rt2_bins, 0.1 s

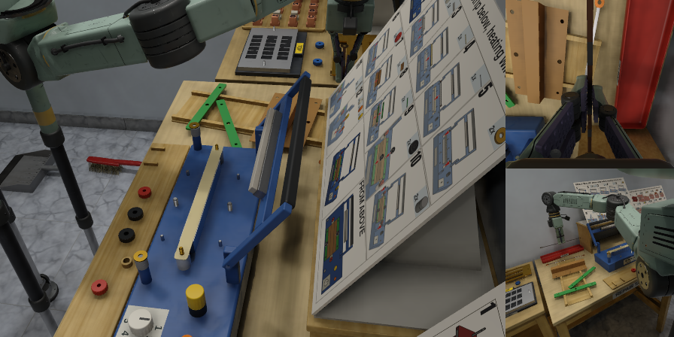R 826 98 152, -1 -1 -100, 100 -1 -1, 5. Base. Camera 793 -822 660, -13 76 -64, 99 14 -4

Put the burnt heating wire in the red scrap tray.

0 138 127 125 128 128 128 255 128 128 128
